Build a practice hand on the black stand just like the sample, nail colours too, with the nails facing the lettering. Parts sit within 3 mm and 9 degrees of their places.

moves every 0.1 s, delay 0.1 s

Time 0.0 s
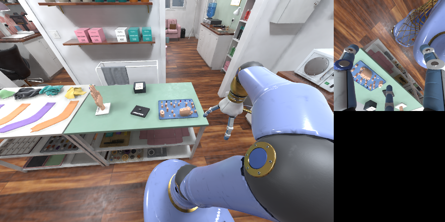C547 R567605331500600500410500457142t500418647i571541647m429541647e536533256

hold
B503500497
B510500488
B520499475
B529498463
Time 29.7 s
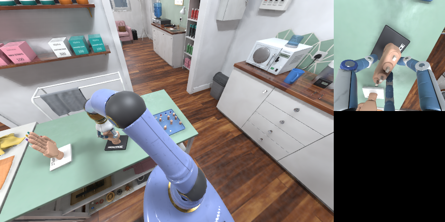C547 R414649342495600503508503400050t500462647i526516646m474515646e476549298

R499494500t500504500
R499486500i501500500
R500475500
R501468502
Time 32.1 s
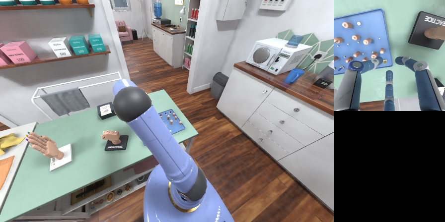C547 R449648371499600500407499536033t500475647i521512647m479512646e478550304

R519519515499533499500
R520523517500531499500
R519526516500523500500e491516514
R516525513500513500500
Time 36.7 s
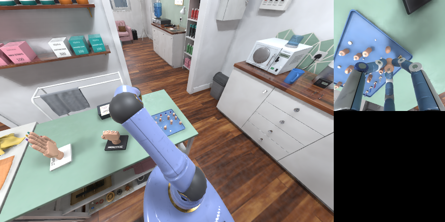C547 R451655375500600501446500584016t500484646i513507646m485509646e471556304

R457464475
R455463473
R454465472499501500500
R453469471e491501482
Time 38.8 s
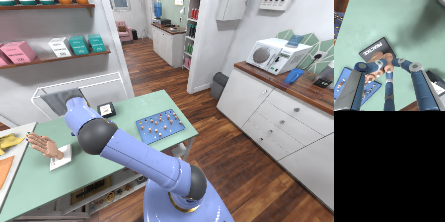C547 R398646342500600500447500585016t500484646i513507646m485509646e456565288

R501503500t500509496i489496495
R501503500
R500504500
R500505500
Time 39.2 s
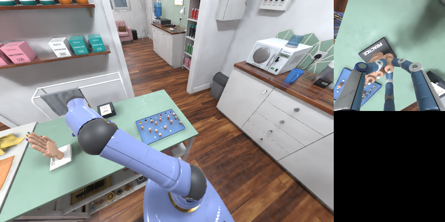C547 R398647342500600500447500585016t500485646i513508646m485509646e456565288

R500505501
R500504501
R500502501
hold
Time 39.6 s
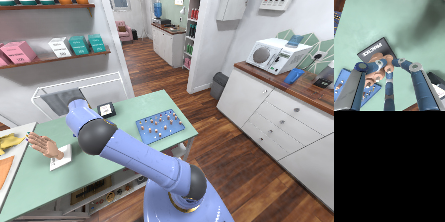C547 R398649343500600500447500585016t500485646i513508646m485509646e455566289

hold
Rt500506497i492496496m508495496
Rt500502499i497499499m503498499
Rt500499500i501500500m499500500
Rt500499500i501501500m499501500
Rt500498500i501501500m499501500
Rt500498500i502501500m498501500
Rt500495500i505503500m496502500
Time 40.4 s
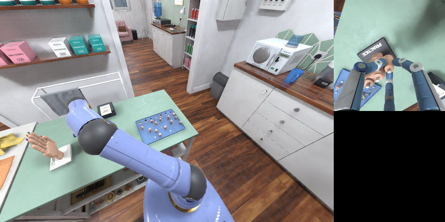C547 R398649343500600500447500585020t500483647i515509647m483510647e455566289

hold
Rm499500500
R500500500
R500499500
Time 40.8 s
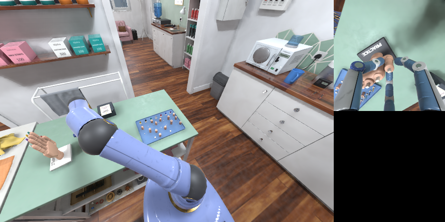C547 R398649343500600500447500585029t500478647i519511647m480511647e455566289

R500494500
R501487500e501497496
R503477501
R507470502t500497500i502501500m498502500
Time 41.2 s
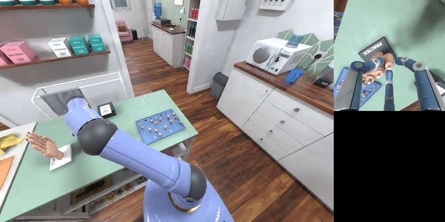C547 R398646343500600500447500585029t500478647i519512647m480511647e455565288

R520470507500504500500
R534475511500509500500i502501500
R546482515500518500500
R552489516500527499500
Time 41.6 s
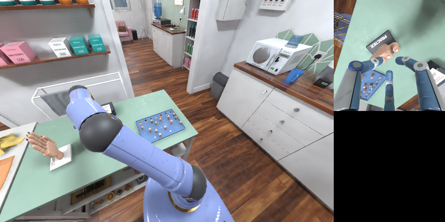C547 R408635346499600500454499589034t500475647i521513647m479513647e461558287

R551496517500533499500e516485494
R548501516500535499500e511490495
R546505514500537499500e509492496
R545508513500536499500e507494498
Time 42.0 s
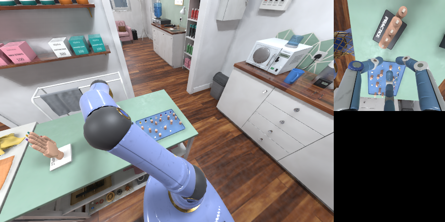C547 R431634353499600500507500600034t500475647i522513647m479513647e470550285

R544511513500536499500e504497500
R543514513500536499500e501499502
R543515514500536499500e499501504
R543515514500536500500e498503506
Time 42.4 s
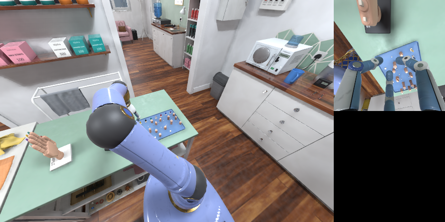C547 R449639359500600500556500583034t500475647i522513647m479513647e471549286

R543516513500536499500
R543516513500536499500
R542516513501536499500
R541516512501536500500
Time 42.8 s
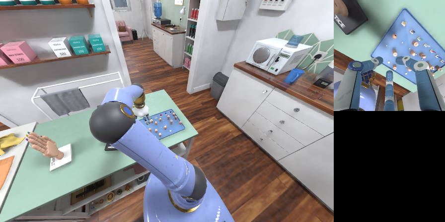C547 R465645364500600500587500549034t500475647i522513647m479513647e470550289

R542516512500536500500
R545517513500535499500e493513521
R548519515500530499500e496514525
R547521515501523500500e500514529
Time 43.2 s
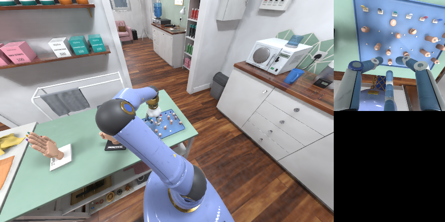C547 R485654370500600500600500496034t500475647i522513647m479513647e468556299

R538523512501514500500e503512527
R526523508500506499500e502511522
R513519504500502499500e501509515
R506514502e499506509
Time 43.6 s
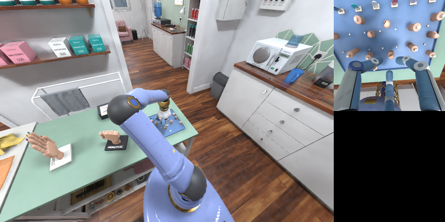C547 R497663374501600500598499482034t500475647i522513647m479513647e469561309

R501508501e499503503
Re499501501
R500500500
hold
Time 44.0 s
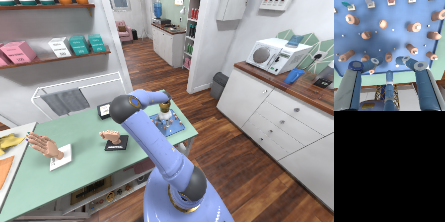C547 R498665374501600500598499482034t500475647i522513647m479513647e469562310

hold
R499502500
R499506499
R499512499500499501500
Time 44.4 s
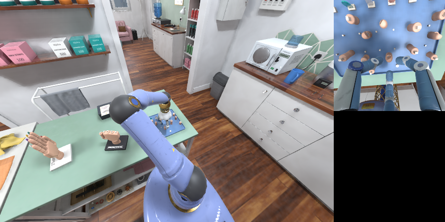C547 R497666374501600500598499482034t500475647i522513647m479513647e468562310

R500516500
R501517500
R500516499
R500512499
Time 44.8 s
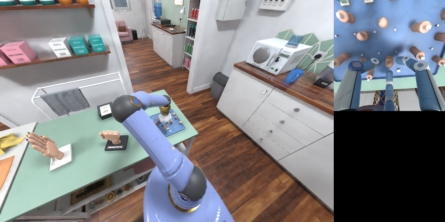C547 R497673374500600500599500483034t500475647i522513647m479513647e468565313

R501508500
hold
hold
hold
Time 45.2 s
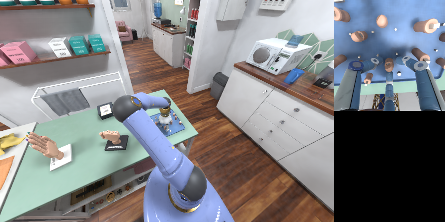C547 R498675374500600500599500483034t500475647i522513647m479513647e468566314

Rt500505500i495497500m504497500
hold
Rt500505500i495497500m504497500
Rt500505500i495497500m504497500
Rt500505500i495497500m504498500
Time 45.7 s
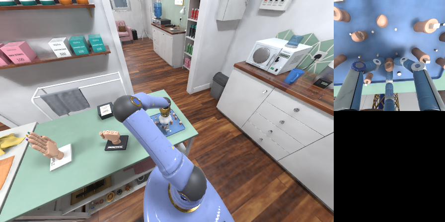C547 R498675374500600500599500483023t500480647i517510647m482510647e468566314

Rt500505500i495497500m505498500
R500497500t500501499i498499499m501500499
R500492500t500504498i495497497m505497497
R500486500t500507496i490494494m509495495
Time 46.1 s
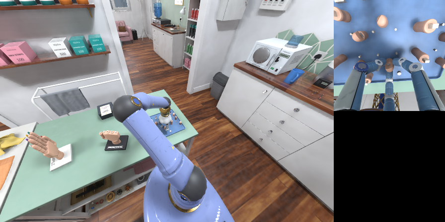C547 R498674374500600500599500483018t500483647i514509647m484509647e468565314

R500479500t500509496i488493493m512494494
R500478500i489493494e500493490
R499483500m511495495
R499490500
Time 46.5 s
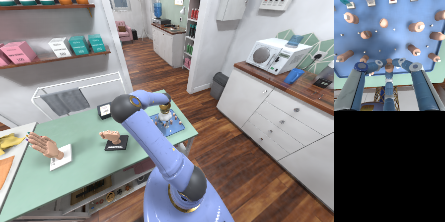C547 R497666374500600500599500483016t500485646i513508646m485508646e469562311

hold
hold
R501500500
hold
R497498499
